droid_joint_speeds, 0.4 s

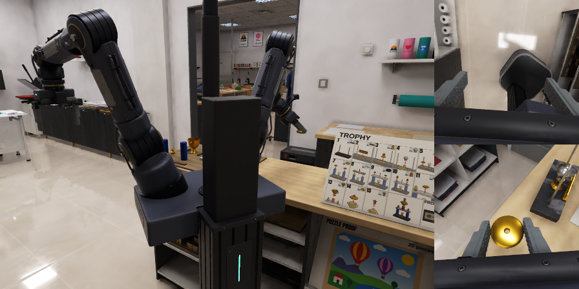R joints 30 4 -13 118 -80 53 119, 222 -598 1083, -22 -69 -69, -95 31 0, 46. L joints 10 -11 -17 100 -21 81 4, 277 440 1184, 0 0 -100, 50 -86 0, 110. Torso joints 590. Base. Camera -768 320 1361, 88 -40 -27, -42 -91 0

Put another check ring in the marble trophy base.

[0.30, 0.01, -0.30, -0.32, 0.38, 0.06, -0.19, 0.67, 0.00, 0.00, 0.00, 0.00, 0.00, 0.00, 0.00, 0.00, 0.000, 0.000, 0.000, 0.000]
